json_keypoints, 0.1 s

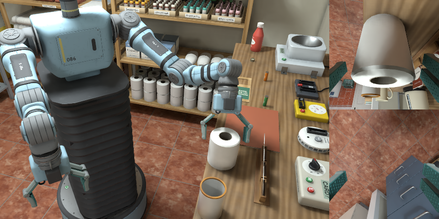R 553 -212 66, 0 0 -100, 0 100 0, 120. L 604 296 85, 47 -32 -82, 55 84 -1, 120. Camera 1110 -200 705, -71 39 -59, 47 88 1
{"right": {"points": [553.0, -211.9, 185.9, 553.0, -282.0, 65.9, 552.9, -142.1, 65.8]}, "left": {"points": [547.7, 333.7, 184.2, 642.7, 354.2, 84.9, 565.7, 237.3, 85.8]}}

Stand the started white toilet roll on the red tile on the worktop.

{"right": {"points": [552.8, -211.9, 186.0, 552.7, -282.0, 66.0, 552.7, -142.0, 65.9]}, "left": {"points": [554.7, 329.1, 173.5, 650.4, 350.4, 75.0, 574.0, 233.0, 75.0]}}
